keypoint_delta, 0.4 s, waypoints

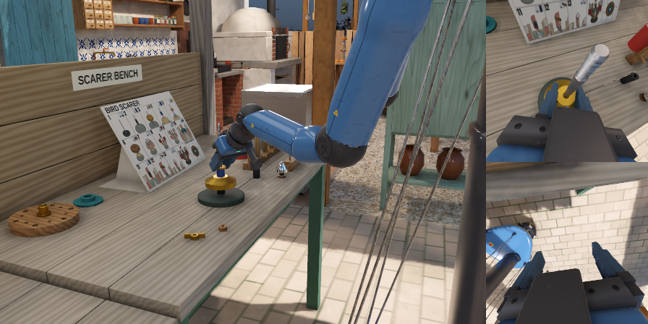R 418 338 1641, 0 100 0, 34 0 94, 94. L -73 357 1232, -41 71 58, 81 0 58, 34. Base. Camera 464, 0 27 96, 100 2 0

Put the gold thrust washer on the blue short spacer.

R500500500 L500501500516501513482500489
